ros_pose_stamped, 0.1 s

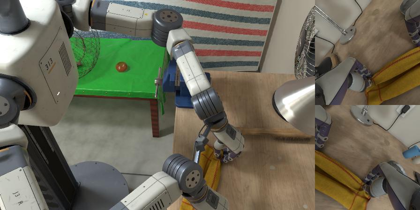R 568 -256 425, -16 4 -99, 96 -22 -17, 0, tips 15 37 124, 21 51 125, 4 52 125, -12 48 122, -28 49 109. L 611 -73 426, -17 4 -99, -96 22 17, 2, tips 15 -37 124, 21 -52 126, 4 -55 125, -13 -48 122, -28 -50 110. Base. Camera 508 -594 1252, -12 65 -75, 99 13 -4
right_pose: {position: {x: 0.5677, y: -0.2557, z: 0.4253}, orientation: {x: -0.778, y: -0.622, z: 0.053, w: 0.066}}
right_gripper: {position: 0.0000}
right_thumb: {thumb_x: 0.0153, thumb_y: 0.0373, thumb_z: 0.1240}
right_index: {index_x: 0.0208, index_y: 0.0512, index_z: 0.1251}
right_middle: {middle_x: 0.0039, middle_y: 0.0519, middle_z: 0.1249}
right_ring: {ring_x: -0.0122, ring_y: 0.0475, ring_z: 0.1217}
right_little: {little_x: -0.0278, little_y: 0.0492, little_z: 0.1095}
left_pose: {position: {x: 0.6108, y: -0.0733, z: 0.4263}, orientation: {x: 0.620, y: -0.780, z: -0.067, w: 0.052}}
left_gripper: {position: 0.0019}
left_thumb: {thumb_x: 0.0145, thumb_y: -0.0367, thumb_z: 0.1244}
left_index: {index_x: 0.0211, index_y: -0.0523, index_z: 0.1257}
left_middle: {middle_x: 0.0036, middle_y: -0.0550, middle_z: 0.1247}
left_ring: {ring_x: -0.0126, ring_y: -0.0481, ring_z: 0.1219}
left_little: {little_x: -0.0280, little_y: -0.0502, little_z: 0.1095}
base: {forward: 0.0000, left: 0.0000, turn_left: 0.000}

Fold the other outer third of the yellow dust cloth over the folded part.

right_pose: {position: {x: 0.5665, y: -0.2554, z: 0.4231}, orientation: {x: -0.780, y: -0.624, z: 0.034, w: 0.039}}
right_gripper: {position: 0.0271}
right_thumb: {thumb_x: 0.0153, thumb_y: 0.0203, thumb_z: 0.1250}
right_index: {index_x: 0.0218, index_y: 0.0722, index_z: 0.1271}
right_middle: {middle_x: 0.0039, middle_y: 0.0679, middle_z: 0.1259}
right_ring: {ring_x: -0.0143, ring_y: 0.0695, ring_z: 0.1237}
right_little: {little_x: -0.0298, little_y: 0.0662, little_z: 0.1125}
left_pose: {position: {x: 0.6112, y: -0.0731, z: 0.4261}, orientation: {x: 0.621, y: -0.782, z: -0.035, w: 0.033}}
left_gripper: {position: 0.0290}
left_thumb: {thumb_x: 0.0145, thumb_y: -0.0197, thumb_z: 0.1254}
left_index: {index_x: 0.0211, index_y: -0.0713, index_z: 0.1277}
left_middle: {middle_x: 0.0036, middle_y: -0.0720, middle_z: 0.1267}
left_ring: {ring_x: -0.0136, ring_y: -0.0701, ring_z: 0.1239}
left_little: {little_x: -0.0310, little_y: -0.0702, little_z: 0.1125}
base: {forward: 0.0001, left: 0.0000, turn_left: 0.000}
